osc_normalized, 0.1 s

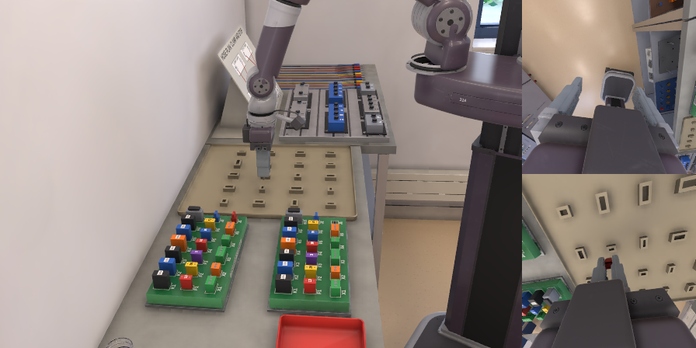R 308 -501 68, 1 -1 -100, -87 -49 0, 13. L 523 194 194, 0 0 -100, 0 -100 0, 94. Base. Camera 1205 176 644, -70 -54 -46, -59 81 -4

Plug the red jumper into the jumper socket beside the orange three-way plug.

[0.037, 0.129, 0.030, 0.000, 0.000, 0.000, 1.00, 0.000, 0.000, 0.000, 0.000, 0.000, 0.000, -1.00, 0.000, 0.000, 0.000]
